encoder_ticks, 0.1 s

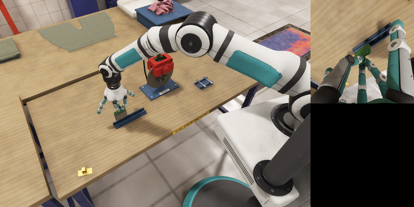R joints -46 67 61 0 51 -150, 539 489 118, 0 0 -100, -96 -27 0, 1, tips 0 -8 146, 100 -33 140, 6 7 147, -5 6 148, -94 -30 143. Torso joints 805. Base. Camera -167 521 892, 64 -20 -74, -32 -95 -2
1530,2812,2747,2045,2631,342,1,0,-8,146,100,-33,140,6,7,147,-5,6,148,-94,-30,143,805,0,0,2048

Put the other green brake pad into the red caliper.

1529,2788,2756,2045,2646,342,14,0,16,129,100,-33,140,-7,-9,133,10,-15,130,-94,-30,144,805,0,0,2048
